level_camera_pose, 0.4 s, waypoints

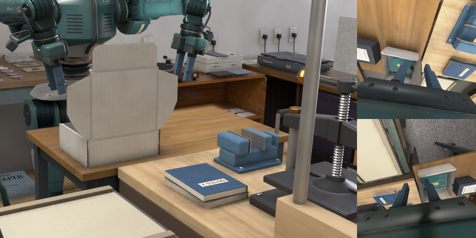R -299 322 1413, 17 98 12, -56 0 83, 40. L 22 330 1654, -17 98 -11, 55 0 -83, 41. Base. Camera 561, 1 27 96, 100 -4 0
R425581603517598512444500583040 L505582664483598489555500417041 B500500500

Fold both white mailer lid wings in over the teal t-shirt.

L509582658483598489555500417041
